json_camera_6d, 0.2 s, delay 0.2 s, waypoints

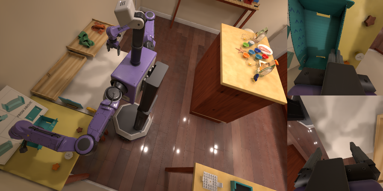R -281 -411 1221, -13 49 86, -91 -40 8, 94. L -636 271 830, -12 48 87, 96 27 -1, 5. Base. Camera 1865, 13 -49 -86
{"right": {"position": [-0.281, -0.411, 1.221], "rotation": [-0.384, 0.778, -0.497, -0.914, -0.398, 0.082], "gripper": 0.094}, "left": {"position": [-0.636, 0.271, 0.830], "rotation": [0.239, -0.837, 0.492, 0.963, 0.269, -0.010], "gripper": 0.005}, "base": [0.000, 0.000, 0.000]}

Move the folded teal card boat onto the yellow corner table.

{"right": {"position": [-0.282, -0.411, 1.221], "rotation": [-0.382, 0.777, -0.500, -0.914, -0.396, 0.084], "gripper": 0.094}, "left": {"position": [-0.667, 0.347, 0.865], "rotation": [0.291, -0.815, 0.501, 0.948, 0.316, -0.037], "gripper": 0.000}, "base": [0.000, 0.000, 0.000]}
